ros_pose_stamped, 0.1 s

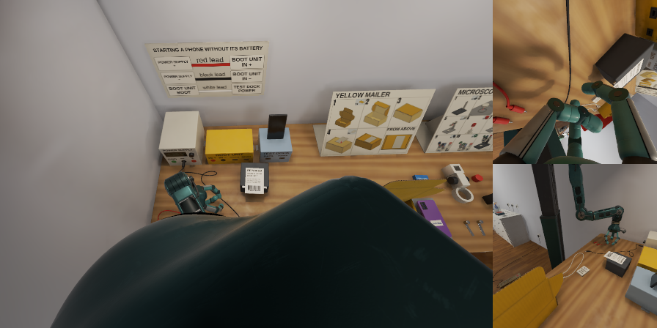R 340 -124 75, -28 -54 -79, -36 -70 61, 32, tips 0 30 106, 19 11 152, -19 11 153. Base. Head -42 62. Camera 78 -43 861, 35 -31 -88, -67 -74 0
pose: {position: {x: 0.3399, y: -0.1236, z: 0.0748}, orientation: {x: 0.920, y: -0.224, z: -0.079, w: 0.313}}
gripper: {position: 0.0319}
thumb: {thumb_x: 0.0000, thumb_y: 0.0296, thumb_z: 0.1064}
index: {index_x: 0.0188, index_y: 0.0108, index_z: 0.1520}
middle: {middle_x: -0.0186, middle_y: 0.0107, middle_z: 0.1527}
base: {forward: 0.0000, left: 0.0000, turn_left: 0.000}
head: {pan: -0.732, tilt: 1.081}

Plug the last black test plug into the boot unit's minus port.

pose: {position: {x: 0.3153, y: -0.1253, z: 0.0748}, orientation: {x: 0.899, y: -0.295, z: -0.102, w: 0.306}}
gripper: {position: 0.0318}
thumb: {thumb_x: 0.0000, thumb_y: 0.0297, thumb_z: 0.1063}
index: {index_x: 0.0184, index_y: 0.0112, index_z: 0.1520}
middle: {middle_x: -0.0184, middle_y: 0.0108, middle_z: 0.1527}
head: {pan: -0.729, tilt: 1.081}
